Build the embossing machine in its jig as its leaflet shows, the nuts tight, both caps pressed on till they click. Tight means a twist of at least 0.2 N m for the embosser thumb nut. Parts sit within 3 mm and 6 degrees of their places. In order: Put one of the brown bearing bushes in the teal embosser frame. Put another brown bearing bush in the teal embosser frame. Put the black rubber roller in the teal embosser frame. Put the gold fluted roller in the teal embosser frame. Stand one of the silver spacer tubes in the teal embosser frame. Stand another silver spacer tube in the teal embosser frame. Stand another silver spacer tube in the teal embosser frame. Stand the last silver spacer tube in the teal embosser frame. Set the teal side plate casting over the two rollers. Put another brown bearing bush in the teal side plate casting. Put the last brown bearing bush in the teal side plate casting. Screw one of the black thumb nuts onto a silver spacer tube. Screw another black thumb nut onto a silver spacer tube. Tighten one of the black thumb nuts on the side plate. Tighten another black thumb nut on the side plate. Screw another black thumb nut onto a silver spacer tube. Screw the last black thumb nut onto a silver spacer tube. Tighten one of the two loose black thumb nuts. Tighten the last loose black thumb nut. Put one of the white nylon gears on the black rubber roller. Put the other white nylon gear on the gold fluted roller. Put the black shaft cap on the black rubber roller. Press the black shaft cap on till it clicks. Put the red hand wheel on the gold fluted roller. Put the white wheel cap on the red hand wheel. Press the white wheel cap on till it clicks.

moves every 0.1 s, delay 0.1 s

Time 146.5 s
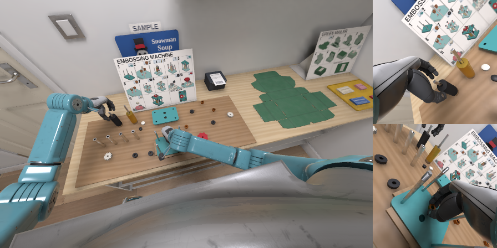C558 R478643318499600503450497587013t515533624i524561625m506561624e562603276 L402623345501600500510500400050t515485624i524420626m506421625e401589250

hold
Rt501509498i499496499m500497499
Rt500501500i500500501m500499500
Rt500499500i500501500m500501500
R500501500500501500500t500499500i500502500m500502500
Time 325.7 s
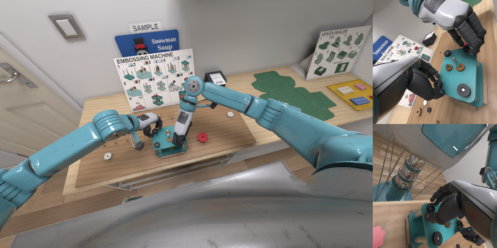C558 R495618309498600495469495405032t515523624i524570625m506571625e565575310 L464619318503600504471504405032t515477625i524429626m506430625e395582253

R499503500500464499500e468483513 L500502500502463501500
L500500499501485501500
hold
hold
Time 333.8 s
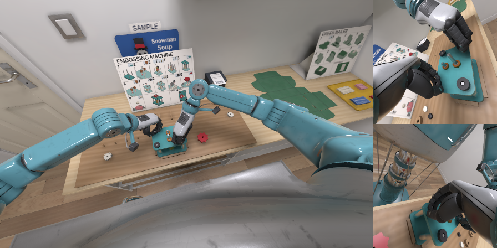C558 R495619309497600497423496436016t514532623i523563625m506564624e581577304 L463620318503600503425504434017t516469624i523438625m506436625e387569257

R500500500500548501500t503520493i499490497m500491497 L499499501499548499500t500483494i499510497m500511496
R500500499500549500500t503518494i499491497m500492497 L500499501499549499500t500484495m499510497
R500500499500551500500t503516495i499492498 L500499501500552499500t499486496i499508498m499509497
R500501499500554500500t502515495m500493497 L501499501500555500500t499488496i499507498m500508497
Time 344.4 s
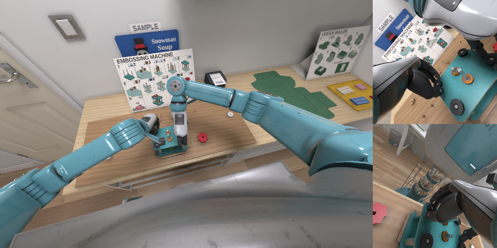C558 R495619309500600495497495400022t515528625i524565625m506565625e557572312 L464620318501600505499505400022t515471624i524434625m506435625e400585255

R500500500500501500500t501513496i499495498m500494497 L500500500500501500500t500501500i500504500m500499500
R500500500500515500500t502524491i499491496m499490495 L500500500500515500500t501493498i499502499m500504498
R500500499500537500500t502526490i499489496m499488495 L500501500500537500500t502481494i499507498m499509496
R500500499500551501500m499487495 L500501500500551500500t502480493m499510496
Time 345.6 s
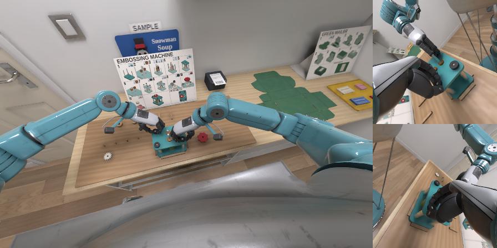C558 R495619309496600501401496514018t516530624i524562625m507564625e591583293 L463620318505600499401505512017t516469624i524437624m505437625e395564270

R500500500500558501500i499496499 L502500500500558500500t499485495
R500500501501559501500t501513496 L502500500500558500500e552487537
R500500501501559500500 L502499499500559501500t498483494
R500500501500559499500i499495498 L502499499500559501500t499482494i499506498m501508497
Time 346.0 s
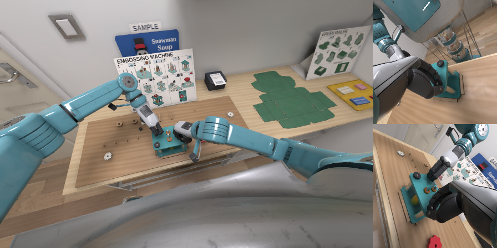C558 R495619309496600504443495582018t516530624i524563625m506563625e580598278 L463620319503600496441505580017t516469624i524437624m505437625e415560284

R500500501500558499500t501515496 L503499499499558501500e554487520
R500500501500557499500 L503499499499557501500t499481494m500508497
R500500500500544499500t501517495i499494499e446510474 L502499498500545502500
R500500500500523498500m500494498 L502499498500524502500
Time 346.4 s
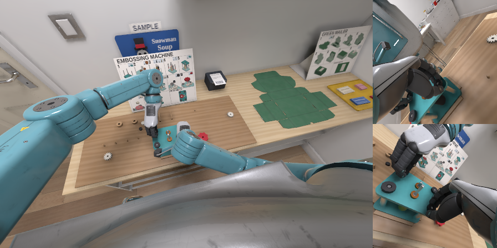C558 R495619308499600505514496599018t515530624i524562625m506563624e556606266 L464620319500600495511505599017t516469624i524437624m506437625e432555290

Ri499494498
L501499498499501501500t498482494
Rt501514496i499495498m500494498
R501500500
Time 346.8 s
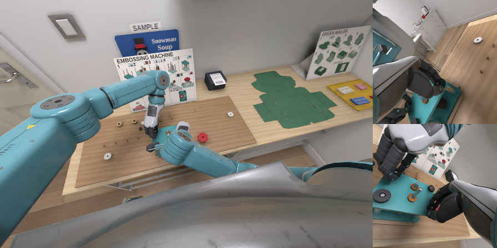C558 R495619308501600505520495598017t515530624i524562625m506563625e553606265 L464620319499600495518505598017t516469624i524437624m506437625e434555290

R500500500500500500500 L501500500500500500500
hold
hold
hold
R500500500500500500500 L500500500500500500500t498484495
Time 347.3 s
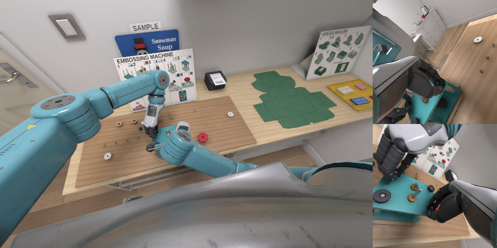C558 R495619308501600505521495598017t515530624i524563625m506563625e553606265 L464620319499600495518505598017t515468624i524437624m506437625e434555290

hold
hold
hold
R501500500500499500500t501510497i499497499m500496498 L501500499t499488497i499504499m500506498
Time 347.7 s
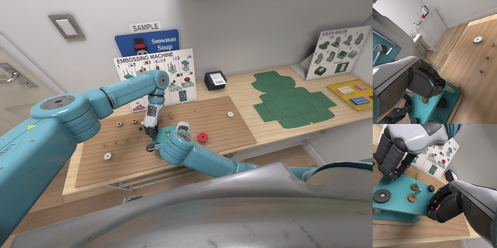C558 R495619308501600505521495598017t515530624i524563625m506563625e553606265 L464620319499600495517505598017t514468624i524437624m506436625e434555290

R501499500500495499500t500503500i500499500m500499500 L501499498500496501500t500497499i500501500m500502499
R502498501500476499500t500499500i500501500m500501500 L501497498500477501500t500501500i500499500m500499500e486497499
R502496501500455500500t500499500i500501500m500501500 L501496498499456500500t500501500i500498500m500498500
R502495500500444500500t499499500i500502500m500502500 L500495499499444500500t500500499i500498500m500497500e454503489
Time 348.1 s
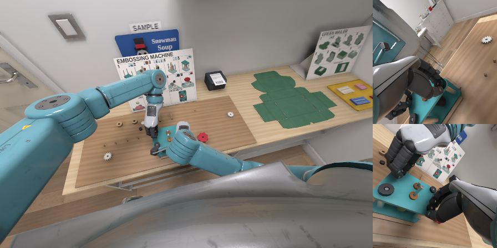C558 R496619309500600505489495599022t516527625i524564625m506564625e562605268 L464619319500600495487505599021t514472624i524435624m506436625e428555290

R501496500500441500500t499499499i500503500m500503500 L499496499499441500500t501501499i500497500m500497500
R500497500500441501500t499496500i500505500m500505500e558469536 L498497499500441500500t501502499i500497500m500496500
R500497499499441501500t500496500m500505500 L499498499500441499500t501502500i500499500
R501498499499442501500m501503500 L499498500500441499500
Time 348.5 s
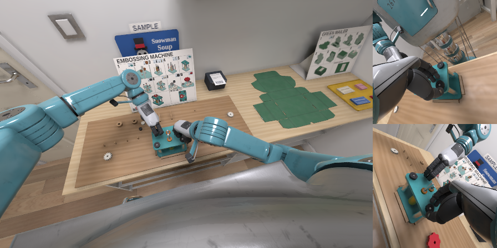C558 R495617309497600504419496558029t515525624i524569625m506569625e585594282 L464618318503600497418504557027t514474623i524432624m506431625e405558280

R501498501499443501500m501502500 L499499499500442499500t500502500i500499500m500499500
R500499502499446501500 L499500499500446499500t500502500
R500499502499450501500e492478529 L499500499501450499500t500502501i500498501
R500500501499453501500 L500501499501454499500t501501501i500498501
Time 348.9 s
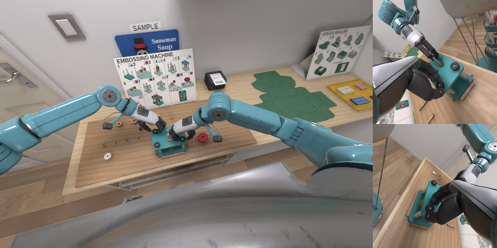C558 R495617309496600501401496486031t515524624i524570625m507570625e589581296 L463618318504600500402504483030t514476624i524431625m506430625e389559267

R499500500499455500500 L501501498501456499500m501499500e486511477
R499501500499456500500 L502501498500457499500e497532474
R499502500499453500500 L501502499500453499500e510548473
R499502500500449500500 L500502501501448500500
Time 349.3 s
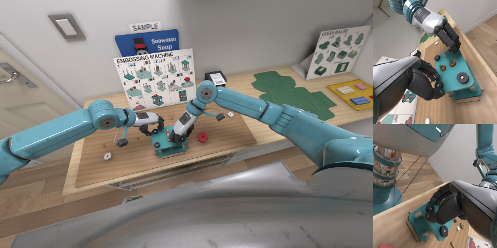C558 R495618309496600496430495429031t515524624i524570625m507570625e577577305 L464618317504600502431504428031t515476625i524430625m507429625e387569257

R499503501500445500500 L500503501501443500500
R499504501500443500500 L500503502501442500500
R500504500500458499500e461486512 L500503501501457500500
R500502500501481499500 L500501500501479501500
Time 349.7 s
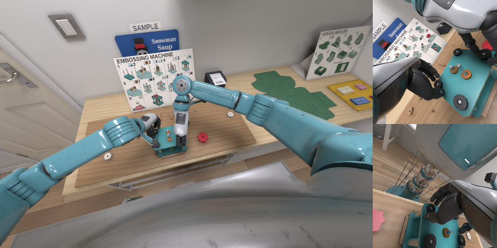C558 R495619308499600494495494400031t515524624i524570625m507570625e558572312 L464619318502600506497506400031t515476625i524430625m507429625e399584255

L500501499
hold
R500500500500500500500
hold
hold
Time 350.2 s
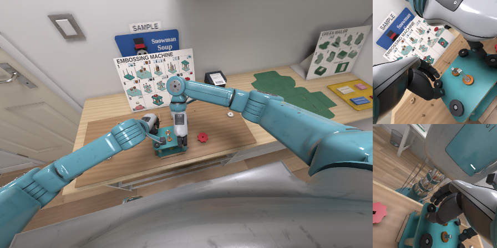C558 R495619308500600495499495400031t515524624i524570625m507570625e557571313 L464620318500600506502506400031t515476625i524430625m507429625e401585255

Rt500504500i500497500m500497500 Lt500495500i500504500m500503500
Rt500506500i500496500m500496500 L500500500500501500500t500494500i500505500m500505500
R500500500500501500500m500496500 Li500505500
Rt500505500i500496500m500496500 L500500500500501500500t500496500i500505500m500505500
R500500500t500499499i500496500m500496500 Lt500498499i500501500m500501500
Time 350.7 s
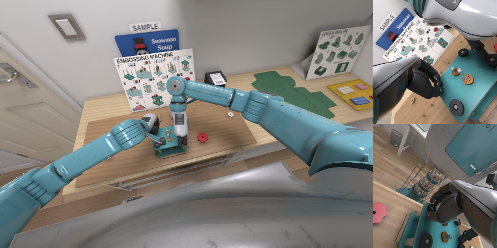C558 R495619309500600495498495400024t515528625i524566625m507567625e557572312 L464620318500600506501506400022t515472625i524435625m507434625e400585255

R500500500500504500500t500504499i499500500m500499500 L500500500500505500500t501488496i499505498m499504498
R500500500500524500500t501512497i499498499m500497499 L499501500499524500500t502479493i498509497m499508497
R500500500501544500500t502520494i499494498m499494497 L499501500499544500500t502479493i498509497m499509496
R501500499500554500500t503524492i499491497m499490496 L499500500500554500500t501479493i499509497
